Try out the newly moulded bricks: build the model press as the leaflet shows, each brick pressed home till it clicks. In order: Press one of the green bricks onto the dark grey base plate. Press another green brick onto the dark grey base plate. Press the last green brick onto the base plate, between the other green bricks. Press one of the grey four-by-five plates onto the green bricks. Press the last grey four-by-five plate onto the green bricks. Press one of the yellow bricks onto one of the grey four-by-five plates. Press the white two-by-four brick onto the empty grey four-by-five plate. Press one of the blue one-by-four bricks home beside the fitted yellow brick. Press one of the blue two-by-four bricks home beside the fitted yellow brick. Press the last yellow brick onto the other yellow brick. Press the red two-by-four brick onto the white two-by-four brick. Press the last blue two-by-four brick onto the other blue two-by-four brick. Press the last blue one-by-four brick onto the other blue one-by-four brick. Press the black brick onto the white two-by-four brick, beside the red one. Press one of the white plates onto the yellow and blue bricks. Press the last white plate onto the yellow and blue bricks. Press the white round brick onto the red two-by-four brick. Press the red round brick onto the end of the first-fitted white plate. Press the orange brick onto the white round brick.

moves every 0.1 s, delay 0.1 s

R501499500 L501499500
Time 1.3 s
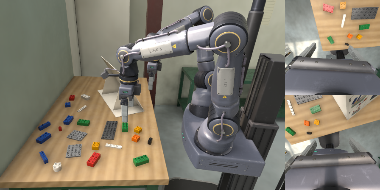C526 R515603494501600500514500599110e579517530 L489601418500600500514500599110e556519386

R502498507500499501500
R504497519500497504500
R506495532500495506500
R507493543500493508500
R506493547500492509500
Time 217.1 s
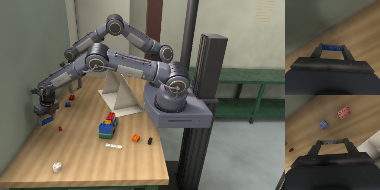C526 R399634536501600500533500594079e464532532 L379650471475596516554500584063e458554444

L534482499500516500500
L538482499500517500500
L540484501500517499500
L543487502500517499500
L544489503500517500500
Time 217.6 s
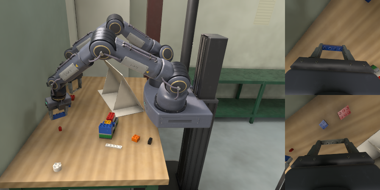C526 R399634536501600500533500594079e464532532 L400641471481596523578500562063e467536432

L544491504500517500500
L543493503500517499500
L543494502500516499500
L545497500500516500500
L545499498500515500500
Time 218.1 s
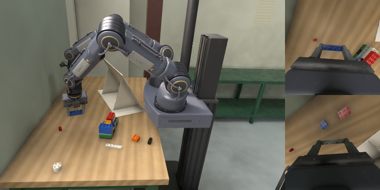C526 R399634536501600500533500594079e464532532 L420638472488595527592501539063e474528426

L549500495500515499500
L552499494500514499500
L554499494500514500500
L550499495500514500500
L545500495499515499500
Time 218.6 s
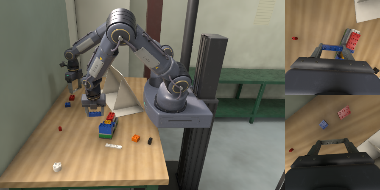C526 R399634536501600500533500594079e464532532 L446638470495595529599501514063e483521419

L538501496499514499500
L528501497500513500500
L517501498500511500500
L509505499500508500500
L503509501
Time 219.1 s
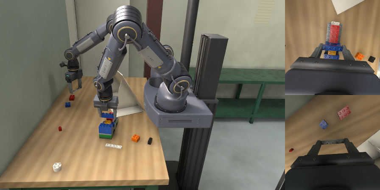C526 R399634536501600500533500594079e464532532 L461639468502596529600500491063e488519415

L501507501500501500500
hold
hold
hold
L500501501
L500502502
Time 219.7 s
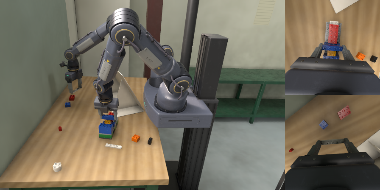C526 R399634536500600500533500594079e464532532 L461641469503596529599500489063e486521415

hold
L501500501
L501500500
L501501500
hold
hold
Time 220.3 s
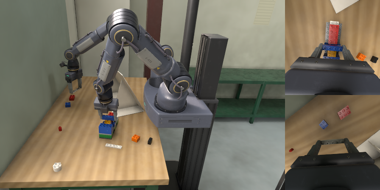C526 R399634536501600500533500594079e464532532 L461642469503596529599500489063e485521416

L501500501
hold
L501500501
L501500501
L501501501
hold
L501501501
L501500501
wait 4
L501500501
L501500502
hold
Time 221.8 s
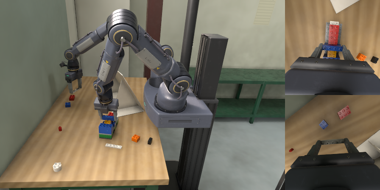C526 R399634536501600500533500594079e464532532 L461642469503596529599500489063e484522416

hold
hold
L502500501
hold
L501501500
hold
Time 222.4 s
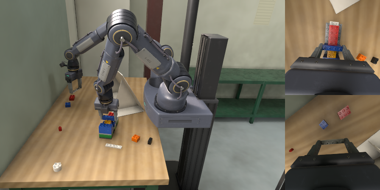C526 R399634536501600500533500594079e464532532 L461643470503596529599500489063e484522417

hold
L501500501
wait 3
L501500500
L501502500
L501503500
L501503501
